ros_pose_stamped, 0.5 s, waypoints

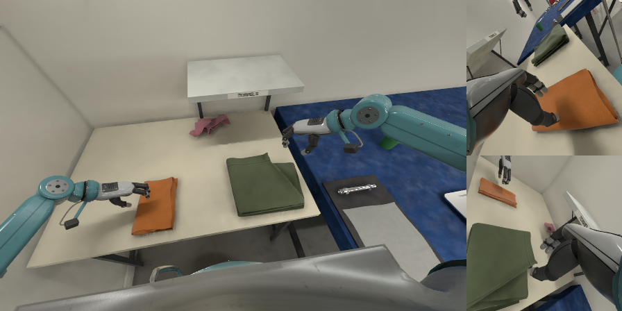R 441 -268 253, 5 5 -100, 64 76 7, 47, tips 15 16 124, 21 77 126, 4 77 125. L 402 306 94, 6 -12 -99, -36 92 -13, 53, tips 15 -13 125, 21 -81 126, 4 -80 125. Base. Head -8 52. Camera 107 -10 679, 61 -8 -79, -14 -99 0
right_pose: {position: {x: 0.4409, y: -0.2680, z: 0.2530}, orientation: {x: 0.342, y: 0.939, z: 0.033, w: 0.013}}
right_gripper: {position: 0.0467}
right_thumb: {thumb_x: 0.0148, thumb_y: 0.0157, thumb_z: 0.1245}
right_index: {index_x: 0.0213, index_y: 0.0774, index_z: 0.1255}
right_middle: {middle_x: 0.0042, middle_y: 0.0774, middle_z: 0.1253}
left_pose: {position: {x: 0.4021, y: 0.3063, z: 0.0939}, orientation: {x: -0.186, y: 0.980, z: -0.064, w: 0.016}}
left_gripper: {position: 0.0526}
left_thumb: {thumb_x: 0.0149, thumb_y: -0.0130, thumb_z: 0.1246}
left_index: {index_x: 0.0214, index_y: -0.0808, index_z: 0.1256}
left_middle: {middle_x: 0.0039, middle_y: -0.0804, middle_z: 0.1254}
base: {forward: 0.0000, left: 0.0000, turn_left: 0.000}
head: {pan: -0.139, tilt: 0.909}

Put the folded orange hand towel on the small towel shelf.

right_pose: {position: {x: 0.4410, y: -0.2680, z: 0.2529}, orientation: {x: 0.343, y: 0.939, z: 0.033, w: 0.013}}
right_gripper: {position: 0.0464}
right_thumb: {thumb_x: 0.0149, thumb_y: 0.0152, thumb_z: 0.1245}
right_index: {index_x: 0.0212, index_y: 0.0768, index_z: 0.1256}
right_middle: {middle_x: 0.0042, middle_y: 0.0779, middle_z: 0.1255}
left_pose: {position: {x: 0.3724, y: 0.2798, z: 0.0923}, orientation: {x: -0.447, y: 0.889, z: -0.083, w: 0.044}}
left_gripper: {position: 0.0523}
left_thumb: {thumb_x: 0.0149, thumb_y: -0.0131, thumb_z: 0.1247}
left_index: {index_x: 0.0214, index_y: -0.0805, index_z: 0.1256}
left_middle: {middle_x: 0.0039, middle_y: -0.0802, middle_z: 0.1254}
